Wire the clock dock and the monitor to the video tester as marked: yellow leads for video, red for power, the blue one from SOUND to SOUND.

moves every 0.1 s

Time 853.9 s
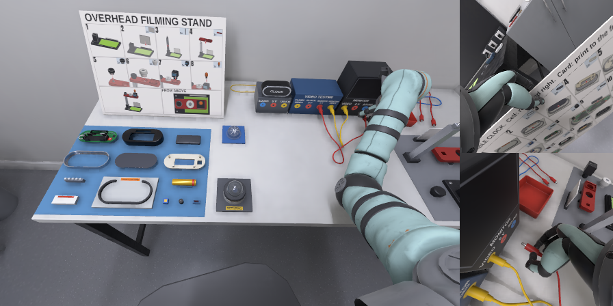C555 R613619370464585540591541493002t515527590i516548591m506537555e573603294 L356639141501600500597499524000t513462604i517452605m502453605e445568134 E486546

R500511518501491507500t500504498
R501509514501495504500t500505498i500495498m500501498
R500504506t500506497i501495497
Ri501494497
Rt501504499i501496498
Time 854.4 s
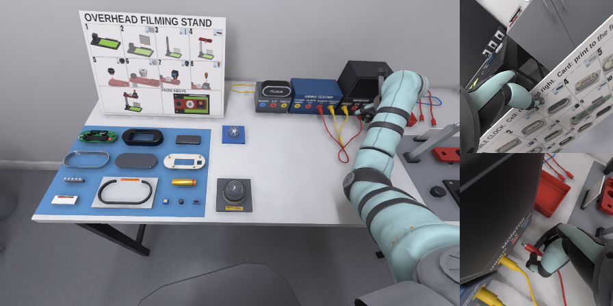C555 R612623375457582538589546500002t515528590i516547591m506538553e576600296 L356639141501600500597499524000t513462604i517452605m502453605e445568134 E486546

Rt500502500i500498499
R500499501498500500500m500499501
R500499504495500500500m500499502
R501498505495500500500
R501498504 Lt504474485
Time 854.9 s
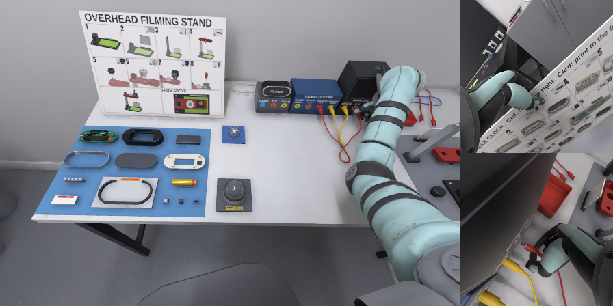C555 R613623377457584533589546497003t515527591i515548592m506537555e577596299 L356639141501600500597499524000t513462604i517452605m502453605e445568134 E486546

R500498504
R500498504
R501499504
R501499504
hold
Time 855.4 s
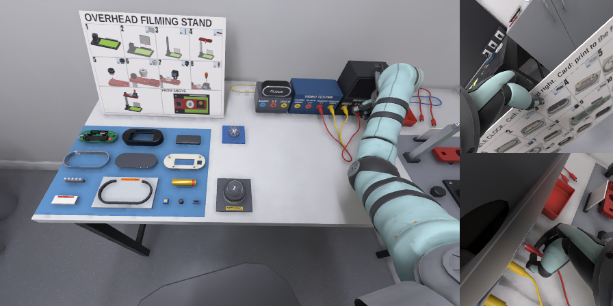C555 R613623379457584533589546497003t514527591i515548592m506537555e578594300 L356639141501600500597499524000t512462604i517452605m502453605e445568134 E486546

R500499501
Rm500500501
Rt501503499
Rt502504498
R500498502t502506497i501494497
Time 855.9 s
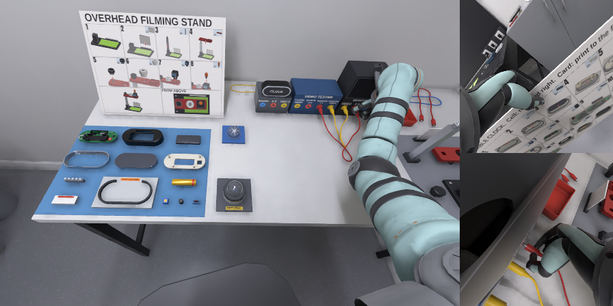C555 R613623379457584533589546497002t514528590i515548592m506537556e578594300 L356639141501600500597499524000t512462604i517453605m502453605e445568134 E486546

R500498504t502510495i502491495m500500499
R500498506t503513493i503488492m500501498
R500498507t503514493i503487492
R500498509m500501498
R500499510
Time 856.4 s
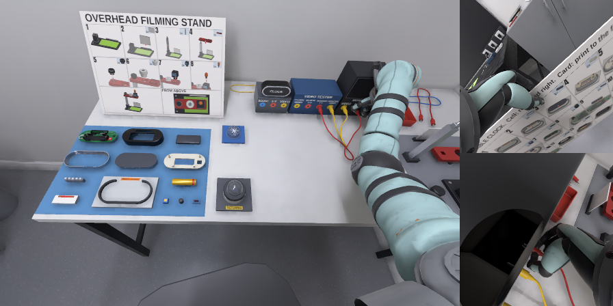C554 R613623383457584533589546497001t513529589i516547591m506538554e578591303 L356639142501600500597499524000t512462604i517452605m502453605e445568135 E486546

R500499508t504514493
Ri503487492
R500499504
R499499502
R499499500
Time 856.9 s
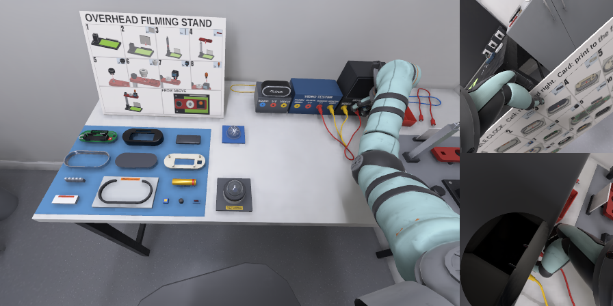C555 R613623382457584533589546497001t513529589i515547591m506538553e578591303 L356639141501600500597499524000t512462604i517452605m502453605e445568135 E486546

R499499498
R500499498
R500499499
hold
Rt503512494i502488494m500500499
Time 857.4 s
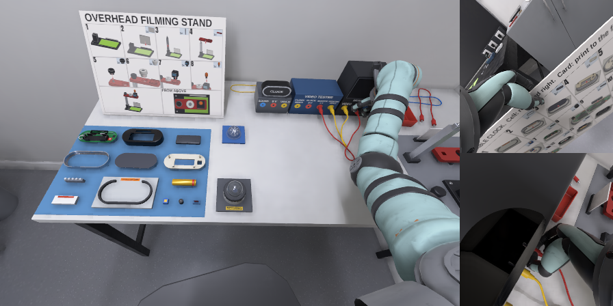C555 R613623381457584533589546497001t514529589i516547591m506538553e578592302 L356639141501600500597499524000t512462604i517452605m502453605e445568134 E486546

Rt503508497i502492497
Rt503506498i501494498
Rt502508497i500492496
R500499500t502509496i500490494
Rt502508496i501491495
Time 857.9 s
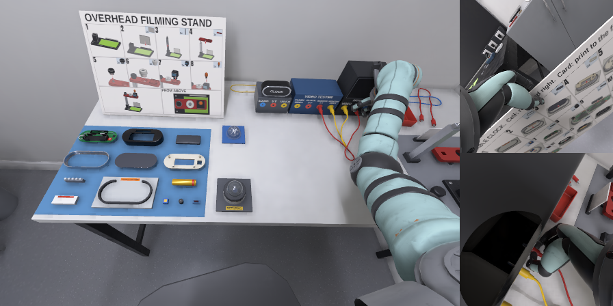C555 R613623381457584533589546497002t515529590i515547592m506538552e578592302 L356639141501600500597499524000t512462604i517452605m502453605e445568134 E486546

Rt502506497i501494497
hold
hold
Rt501504499i501497499
Rt500501500i500499500
